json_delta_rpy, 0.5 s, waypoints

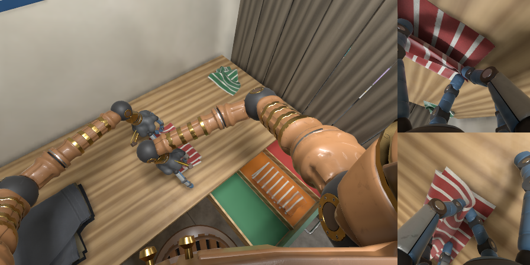R 497 -40 868, 14 -39 -91, -9 91 -41, 0, tips 0 -9 179, 115 0 177, 1 11 180, -115 0 177. L 713 42 866, 15 -40 -91, -12 90 -41, 0, tips 0 8 179, 115 0 177, 0 -12 179, -115 0 177. Base. Head -15 57. Camera 106 -17 1739, 52 -14 -84, -26 -97 0

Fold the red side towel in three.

{"right": {"position": {"x": -11.3, "y": 25.2, "z": -11.4}, "rotation": {"roll": -4.4, "pitch": -2.0, "yaw": 0.0}, "thumb": {"thumb_x": 0.0, "thumb_y": 9.1, "thumb_z": -4.6}, "middle": {"middle_x": -0.5, "middle_y": -14.1, "middle_z": -8.1}, "ring": {"ring_x": 0.1, "ring_y": 0.0, "ring_z": 0.1}}, "left": {"position": {"x": -10.4, "y": 24.9, "z": -10.9}, "rotation": {"roll": -4.5, "pitch": -1.8, "yaw": 0.1}, "thumb": {"thumb_x": 0.0, "thumb_y": -8.6, "thumb_z": -5.1}, "index": {"index_x": -0.3, "index_y": 0.0, "index_z": 0.1}, "middle": {"middle_x": 0.5, "middle_y": 13.4, "middle_z": -7.4}, "ring": {"ring_x": 0.3, "ring_y": 0.0, "ring_z": 0.2}}, "base": {"forward": -0.1, "left": 0.0, "turn_left": 0.0}, "head": {"pan": -0.4, "tilt": 0.0}}
